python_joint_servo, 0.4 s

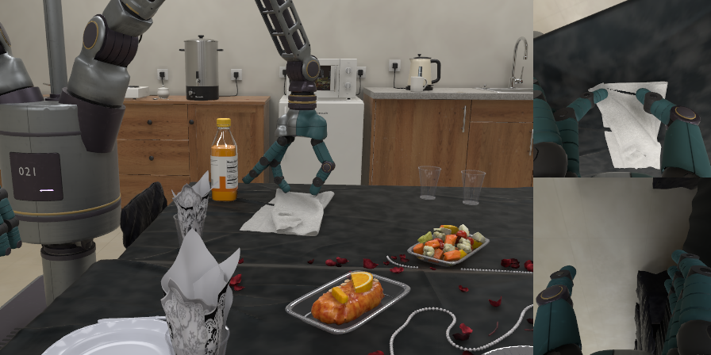R joints -20 63 5 76 -29 53 -48, 742 125 49, 0 0 -100, 0 100 0, 202, tips 0 -119 232, 37 116 235, 0 116 235, -37 116 235. L joints 49 33 -51 115 52 32 120, 37 761 -9, 0 -1 -100, 29 96 -1, 61, tips 0 45 231, 37 -164 207, 0 -44 234, -37 -159 211. Torso joints 25. Camera 1581 775 364, -97 -7 -22, -8 100 0
right.servo_j([-0.344, 1.102, 0.081, 1.327, -0.506, 0.917, -0.833])
right.gripper.move(0.202)
right.move_thumb(0.000, -0.119, 0.232)
right.move_index(0.037, 0.116, 0.235)
right.move_middle(0.000, 0.116, 0.235)
right.move_ring(-0.037, 0.116, 0.235)
left.servo_j([0.863, 0.570, -0.884, 2.004, 0.904, 0.564, 2.091])
left.gripper.move(0.061)
left.move_thumb(0.000, 0.045, 0.231)
left.move_index(0.037, -0.164, 0.207)
left.move_middle(0.000, -0.044, 0.234)
left.move_ring(-0.037, -0.159, 0.211)
torso.move(0.025)

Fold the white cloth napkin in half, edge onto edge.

left.servo_j([0.864, 0.583, -0.886, 1.985, 0.900, 0.578, 2.103])
left.gripper.move(0.082)
left.move_thumb(0.000, 0.058, 0.232)
left.move_index(0.037, -0.165, 0.206)
left.move_middle(0.000, -0.053, 0.235)
left.move_ring(-0.037, -0.165, 0.205)
